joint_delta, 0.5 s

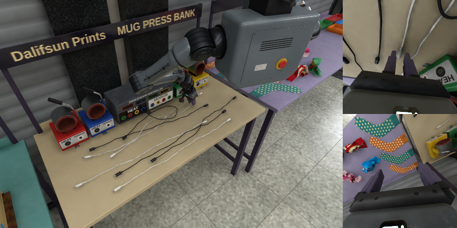R joints 134 -11 121 75 84 47 -144, 541 -374 1342, 0 0 -100, 0 100 0, 94. L joints 31 45 -72 108 -47 -37 60, 350 115 832, 17 -31 -94, 88 47 0, 23. Torso joints 537. Base. Camera -694 587 1730, 71 -22 -66, -30 -95 0

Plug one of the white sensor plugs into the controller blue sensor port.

L493488494472521505475500 B500500500
